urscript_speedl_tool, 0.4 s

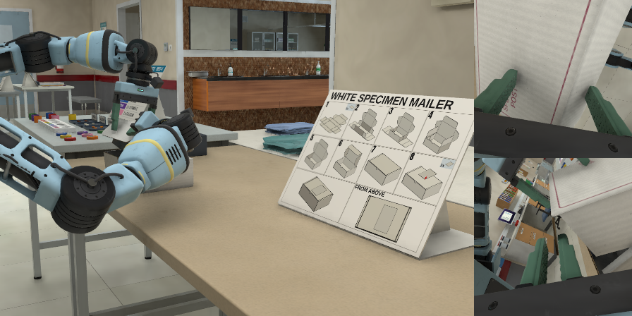R -256 182 1362, -65 13 75, 57 73 37, 15. L -292 180 1502, -15 98 -10, -82 -18 -54, 89. Base. Camera 331, 0 17 98, 100 0 0

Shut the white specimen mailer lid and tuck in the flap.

speedl(in_tool([-0.001, 0.002, -0.079, 0.00, 0.00, 0.00]), a=5) # right
rq_move(220) # right
speedl(in_tool([0.000, 0.000, 0.000, 0.00, 0.00, 0.00]), a=5) # left
rq_move(50) # left
set_base([0.000, 0.000, 0.000])
